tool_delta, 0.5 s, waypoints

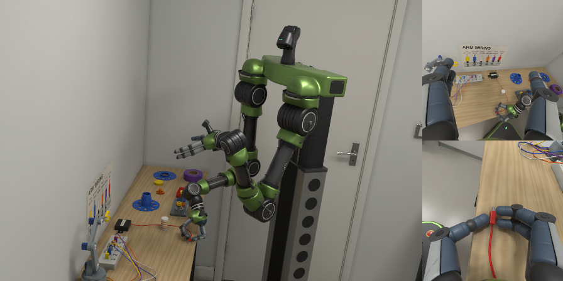R -3 1037 1779, -23 59 -77, -92 -40 -3, 10, tips 0 -14 128, 12 13 130, -12 13 130. L -45 551 1644, -84 39 37, 34 -14 93, 126, tips 0 75 145, 12 -74 147, -12 -74 147. Base. Camera 1046, 3 30 95, 100 -9 0

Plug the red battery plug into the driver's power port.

R498499503500500500491t500505501i500495500m500495500 L500500500 B500500500
